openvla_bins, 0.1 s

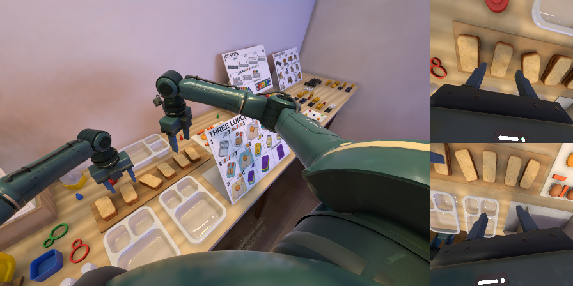R -121 -2 573, 0 75 66, 41 -60 69, 62. L -333 149 583, 0 75 66, 74 -44 50, 62. Base. Head -34 41. Camera 583, 0 -75 -66

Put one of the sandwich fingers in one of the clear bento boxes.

128 128 128 128 128 128 145 128 134 133 128 129 129 145 128 128 128 128 128
